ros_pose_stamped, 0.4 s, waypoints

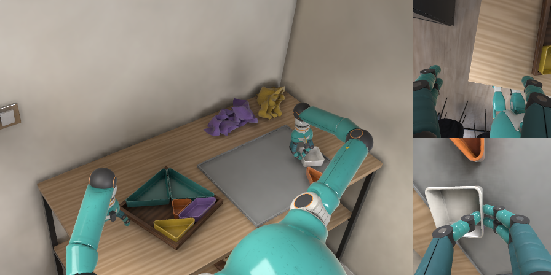R 387 -652 40, -10 -15 -98, 56 81 -18, 0, tips 0 -9 145, 12 8 147, -12 8 146. L 468 275 210, 0 0 -100, 0 -100 0, 126, tips 0 75 145, 12 -74 147, -12 -74 147. Base. Camera -380 828 1469, 50 -57 -65, -71 -70 7
right_pose: {position: {x: 0.3874, y: -0.6522, z: 0.0400}, orientation: {x: -0.294, y: -0.952, z: 0.085, w: 0.026}}
right_gripper: {position: 0.0000}
right_thumb: {thumb_x: 0.0000, thumb_y: -0.0087, thumb_z: 0.1451}
right_index: {index_x: 0.0115, index_y: 0.0077, index_z: 0.1466}
right_middle: {middle_x: -0.0115, middle_y: 0.0077, middle_z: 0.1465}
left_pose: {position: {x: 0.4680, y: 0.2745, z: 0.2096}, orientation: {x: 1.000, y: 0.000, z: 0.000, w: 0.000}}
left_gripper: {position: 0.1261}
left_thumb: {thumb_x: 0.0000, thumb_y: 0.0751, thumb_z: 0.1454}
left_index: {index_x: 0.0115, index_y: -0.0741, index_z: 0.1465}
left_middle: {middle_x: -0.0115, middle_y: -0.0741, middle_z: 0.1465}
base: {forward: 0.0000, left: 0.0000, turn_left: 0.000}

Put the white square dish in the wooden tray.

right_pose: {position: {x: 0.3873, y: -0.6523, z: 0.0445}, orientation: {x: -0.294, y: -0.952, z: 0.085, w: 0.026}}
right_thumb: {thumb_x: 0.0000, thumb_y: 0.0178, thumb_z: 0.1284}
right_index: {index_x: 0.0115, index_y: -0.0139, index_z: 0.1348}
right_middle: {middle_x: -0.0115, middle_y: -0.0139, middle_z: 0.1347}
left_pose: {position: {x: 0.4679, y: 0.2746, z: 0.2097}, orientation: {x: 1.000, y: 0.000, z: 0.000, w: 0.000}}
base: {forward: -0.0001, left: 0.0000, turn_left: 0.000}
